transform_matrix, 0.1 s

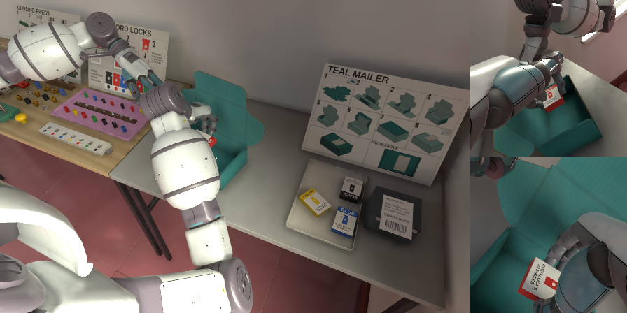R 639 -16 921, 0 -1 -100, 99 -16 0, 50, tips 21 23 153, 30 93 155, 6 94 154. L 656 162 998, -5 -26 -96, 18 95 -27, 0, tips 84 -118 98, 33 -101 130, 6 -105 137. Base. Camera 109 -414 1548, 59 30 -74, 42 -90 -3
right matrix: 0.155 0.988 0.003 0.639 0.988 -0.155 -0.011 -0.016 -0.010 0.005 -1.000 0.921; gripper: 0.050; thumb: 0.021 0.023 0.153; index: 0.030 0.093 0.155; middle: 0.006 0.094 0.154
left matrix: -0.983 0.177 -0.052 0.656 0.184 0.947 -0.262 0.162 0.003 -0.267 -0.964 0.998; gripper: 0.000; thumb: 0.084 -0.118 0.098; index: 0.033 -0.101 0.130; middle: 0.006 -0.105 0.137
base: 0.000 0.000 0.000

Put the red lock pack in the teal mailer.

right matrix: 0.180 0.984 0.004 0.648 0.984 -0.180 -0.005 0.016 -0.004 0.005 -1.000 0.921; gripper: 0.035; thumb: 0.022 0.037 0.151; index: 0.029 0.084 0.153; middle: 0.006 0.089 0.153
left matrix: -0.983 0.176 -0.052 0.656 0.184 0.947 -0.263 0.163 0.003 -0.268 -0.963 0.998; thumb: 0.083 -0.117 0.098; index: 0.033 -0.100 0.129; middle: 0.006 -0.106 0.138
